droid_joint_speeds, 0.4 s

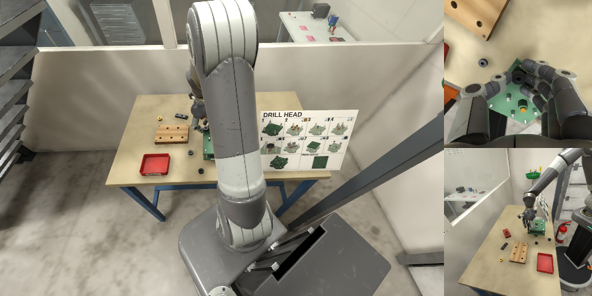R joints 19 24 -1 112 -14 51 56, 529 -169 126, 0 -1 -100, 1 -100 1, 23, tips 0 -23 176, 30 16 176, 0 23 179, -30 15 176. Torso joints 816. Base. Head -36 55. Camera -2 115 795, 46 -34 -82, -59 -81 0

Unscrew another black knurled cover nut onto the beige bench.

[0.41, 0.02, 0.49, 0.00, -0.30, 0.02, -1.86, 0.95, 0.000, 0.003, -0.002, 0.000, 0.000, 0.000, 0.000, 0.000, 0.000, 0.000, 0.000, 0.000, 0.001, 0.000, 0.000, 0.000, 0.00, 0.00]
